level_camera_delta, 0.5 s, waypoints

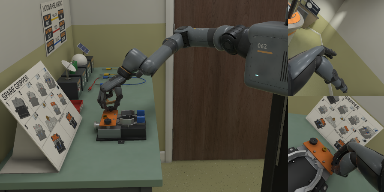R -145 493 1226, -4 100 -3, -96 -5 -26, 18, tips 16 30 123, 25 63 124, 6 65 125, -13 42 57. L 412 274 681, -98 21 5, 5 -3 100, 96, tips 17 13 122, 29 -106 123, 6 -107 125, -18 -107 121. Camera 1396, -1 34 94, 100 2 0

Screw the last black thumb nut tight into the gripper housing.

R475503477503500495501t500499500i500501500m500501500r500500500 L501501499500500500500
